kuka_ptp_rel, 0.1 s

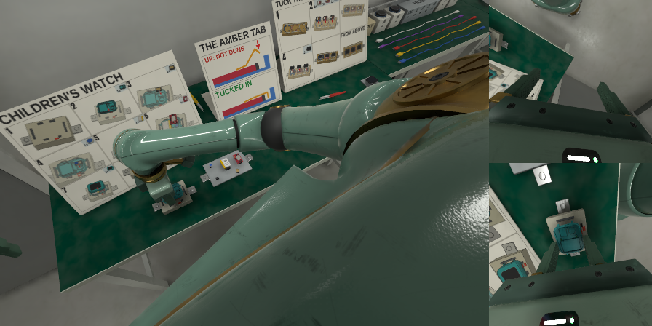R joints 44 19 -64 90 81 -113 22, 421 -87 46, 0 0 -100, -95 30 0, 46. L joints 51 40 -43 116 133 -157 124, 411 221 237, 0 0 -100, 0 100 0, 110. Torso joints 407. Base. Camera 91 -49 628, 36 -37 -86, -72 -70 0

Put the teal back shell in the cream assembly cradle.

R: PTP_REL {A1 -0.13, A2 -0.06, A3 -0.06, A4 -0.15, A5 -0.28, A6 0.27, A7 -0.16}
R: GRIP(41.5)
